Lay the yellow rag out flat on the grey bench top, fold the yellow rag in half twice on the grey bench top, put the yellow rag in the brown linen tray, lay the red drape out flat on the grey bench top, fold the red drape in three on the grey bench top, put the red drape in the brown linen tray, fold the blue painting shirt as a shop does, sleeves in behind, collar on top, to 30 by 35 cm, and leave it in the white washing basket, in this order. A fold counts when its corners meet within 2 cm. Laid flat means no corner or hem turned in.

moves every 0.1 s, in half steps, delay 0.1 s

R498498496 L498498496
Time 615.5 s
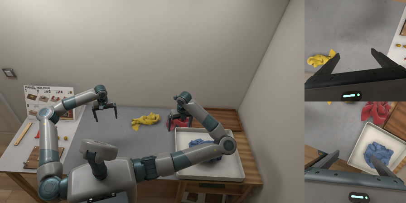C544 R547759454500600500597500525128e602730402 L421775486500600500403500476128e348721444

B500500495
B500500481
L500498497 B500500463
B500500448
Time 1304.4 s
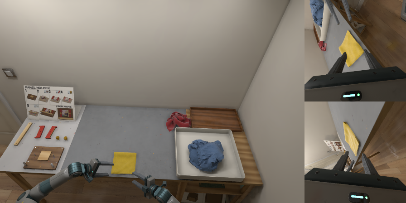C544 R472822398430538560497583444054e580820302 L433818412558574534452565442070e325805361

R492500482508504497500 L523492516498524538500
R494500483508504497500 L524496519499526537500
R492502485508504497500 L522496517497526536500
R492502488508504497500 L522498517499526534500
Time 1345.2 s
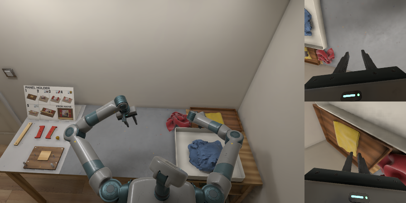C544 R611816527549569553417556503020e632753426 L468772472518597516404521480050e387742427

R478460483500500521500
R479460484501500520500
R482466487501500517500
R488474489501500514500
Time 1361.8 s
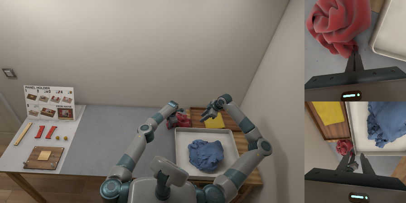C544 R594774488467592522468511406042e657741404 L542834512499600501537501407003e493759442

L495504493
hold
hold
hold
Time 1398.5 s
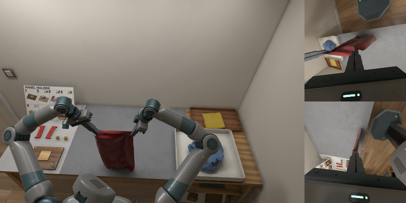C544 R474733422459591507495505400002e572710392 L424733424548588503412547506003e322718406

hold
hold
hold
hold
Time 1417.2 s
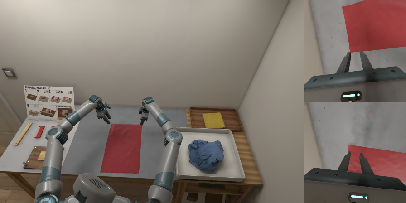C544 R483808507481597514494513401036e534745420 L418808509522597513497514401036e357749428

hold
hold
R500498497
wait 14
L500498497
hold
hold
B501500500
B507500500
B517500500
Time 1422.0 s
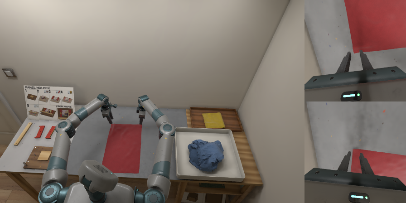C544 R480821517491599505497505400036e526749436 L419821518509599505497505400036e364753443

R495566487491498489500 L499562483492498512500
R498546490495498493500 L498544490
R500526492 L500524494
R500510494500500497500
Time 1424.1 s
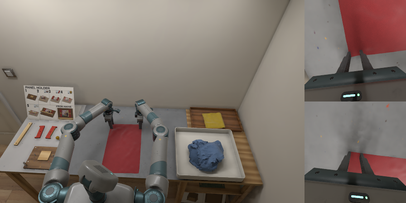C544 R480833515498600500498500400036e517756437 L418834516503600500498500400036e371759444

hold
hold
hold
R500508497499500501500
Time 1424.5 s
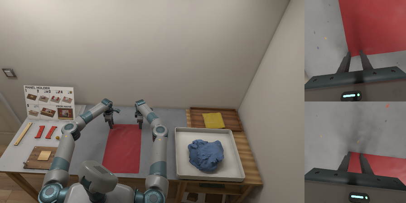C544 R480833515498600500498500400036e516756438 L418834516502600500498500400036e372759444

L500506497
hold
hold
hold
R500506497500500500490 L500506497501500499490
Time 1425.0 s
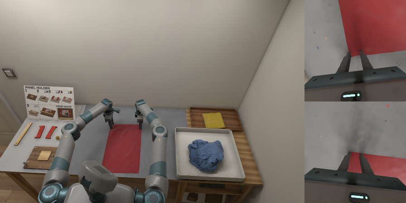C544 R480834515497600500498500400036e516757438 L418834516502600500498500400036e372759444

R500506497500500500490 L501506499501500499490
R500506497500500500490 L500506497500500500490
R500506494500500500490 L500506497500500500490
R500508494500500500490 L500506497500500500490
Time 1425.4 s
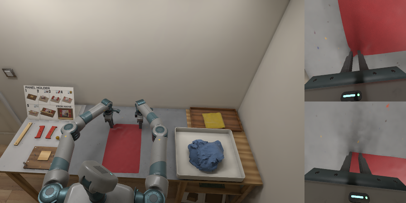C544 R480833515497600500498500400017e516756438 L419834516503600500498500400017e371759444

R500506494500500500492 L500506497500500500491
R500506497499500501492 L500506497500500500495
R500506497
R500508497499500501495
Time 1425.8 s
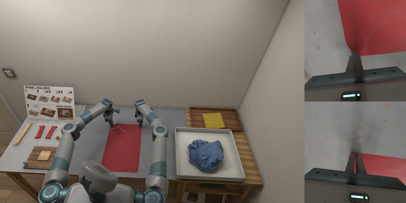C544 R480833515498600500498500400008e516756438 L419834515502600500498500400000e371759444

hold
hold
R500506494
hold
L500508497
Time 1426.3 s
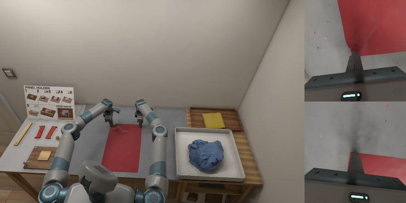C544 R480833515497600500498500400000e516757438 L419834516502600500498500400000e371759444

R498508496
L500506497
hold
R498506496
hold
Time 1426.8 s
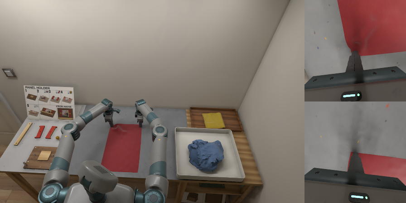C544 R480833515497600500498499400000e516757438 L419834515502600500498500400000e371759444

hold
R500508494500498500500
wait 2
R498506496
L500508497
hold
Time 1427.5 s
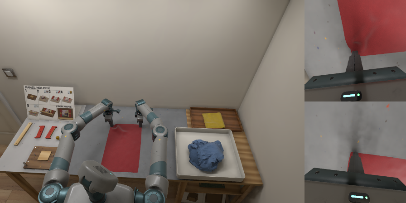C544 R480833515497600500498500400000e516756438 L419834515502600500498500400000e371759444

L500506497
R498508496
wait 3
R500506494 L500508497
hold
hold
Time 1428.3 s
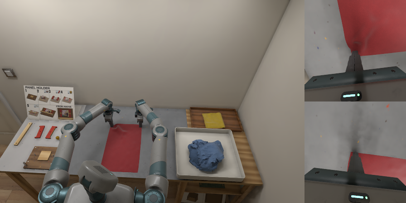C544 R480833515497600500498500400000e516756438 L419834516502600500498500400000e371759444

R498508496 L500506497
hold
hold
hold
R498506496
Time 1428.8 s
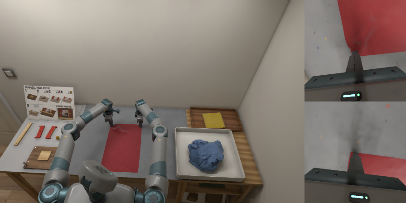C544 R480834515497600500498500400000e516756438 L419834515502600500498500400000e371759444

hold
L500508497
R498508496
L500506497
hold
R498506496
hold
L500508497
R500508494
L500506497
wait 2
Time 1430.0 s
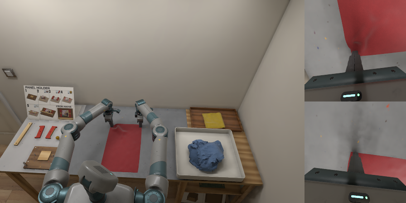C544 R480834515497600500498500400000e516756438 L419834515502600500498500400000e371759444

R498506496
hold
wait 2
R498506496500500500512 L500506497500500500512
hold
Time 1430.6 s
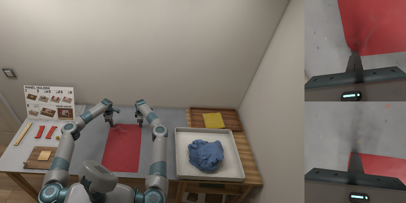C544 R480833515497600500498500400000e516756438 L419834515502600500498500400002e371759444

hold
hold
R501506496
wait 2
R500506497499500501513 L500506497500500500512
hold
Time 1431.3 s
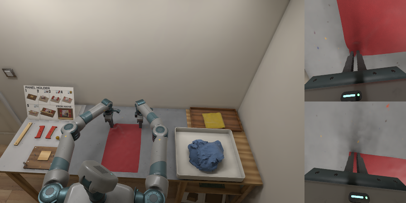C544 R480833515497600500498500400012e516756438 L419834516502600500498500400022e371759444

hold
R500504494 L500504497
hold
hold
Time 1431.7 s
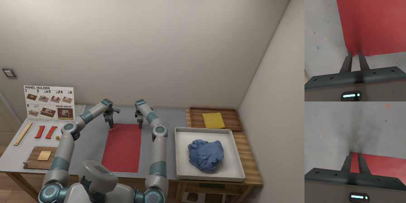C544 R480833515497600500498499400024e516757438 L419834516502600500498500400024e371759444

hold
R500504497500500500512 L500504497501500499512
hold
hold
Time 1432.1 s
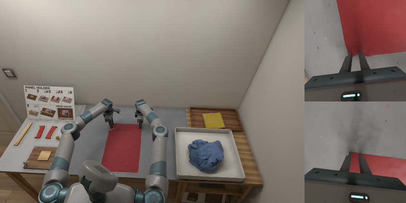C544 R480833515497600500498500400035e516756438 L419834516502600500498501400036e371759444

R501506496
hold
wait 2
R500500494 L501502496
R500496494 L503496494
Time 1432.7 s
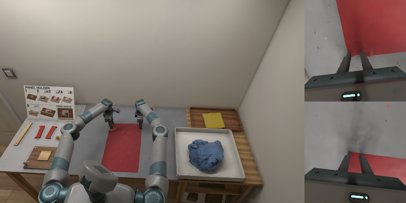C544 R480833515497600500498500400035e516756438 L419834516503600501498501400036e371759444

R500488492 L502490491
R499480489 L502482491
R499478489 L502480491
R500480492 L501482493
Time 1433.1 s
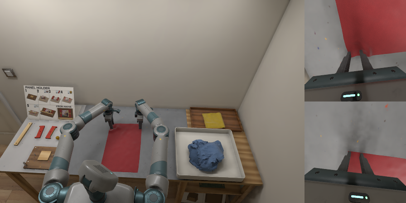C544 R479832514497600500498500400036e518755437 L419832515503600501498501400036e369758443

R500488494 L500488494
hold
hold
hold
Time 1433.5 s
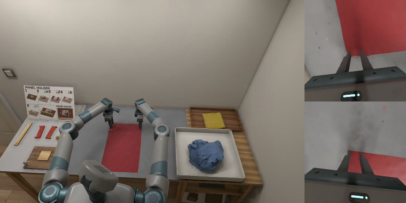C544 R479830514497600500498499400036e519755437 L419831515503600501498501400036e369758443

R500498494500500500510 L497498500499498501510
R498500496500500497500 L496498502
R498504496 L493502502
R497508497 L493506502499500501500
R498508496 L494508500
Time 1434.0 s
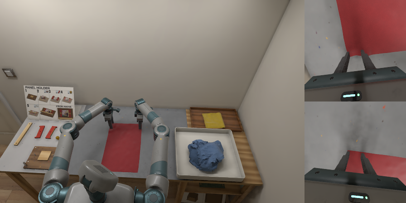C544 R479831514498600499498499400046e518755437 L418831515502600500499500400046e370757444

R498508496 L497506497
L500504497
hold
hold
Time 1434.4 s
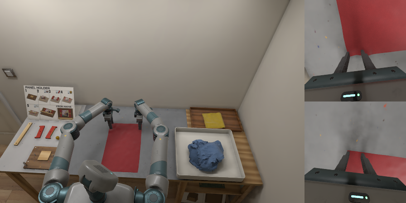C544 R479832514498600499498499400046e517755437 L418832515502600499498499400046e371758444

hold
hold
R500502497 L500500497
R500504497 L500504497
R500506497 L500506497
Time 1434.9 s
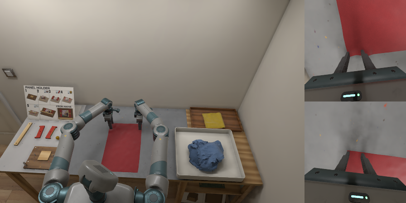C544 R479833514498600499498499400046e517756437 L418833516502600499498499400046e371758444

R501508496 L501508496
R501508496 L501508496
R501508496 L501508496
L500508497
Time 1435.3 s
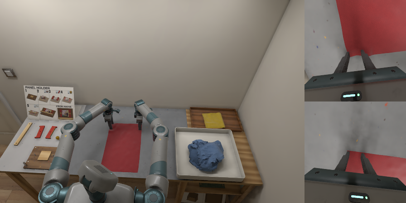C544 R479833514498600500498500400046e517756437 L418834515502600500498500400046e371759444

hold
hold
R501508496500502500490 L500508497499500499490
hold
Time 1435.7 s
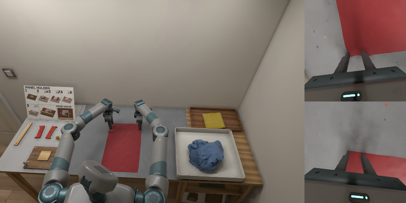C544 R479834514498600500498500400036e517756437 L418834515502600500498500400036e371759444

hold
L501506496
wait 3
R501508496500500500490 L500506497499500501490
hold
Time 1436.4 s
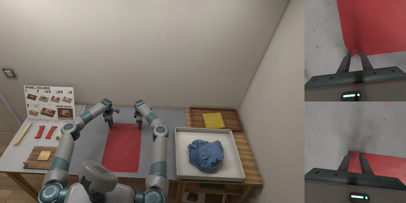C544 R479834514498600500497500400036e517756437 L418834515502600500498500400036e371759444

R501506496
hold
hold
hold
R500506497497500500490 L500506497500500500490
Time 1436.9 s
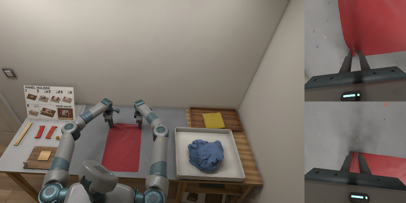C544 R479834514499600500497500400026e517756437 L418834515501600499499499400026e372759444

R500506497497500500490 L500506497500500500490
R500508497500500500492 L500506497500500500490
R500508497500500500492 L498506496500500500492
R501506496 L500506494500500500492
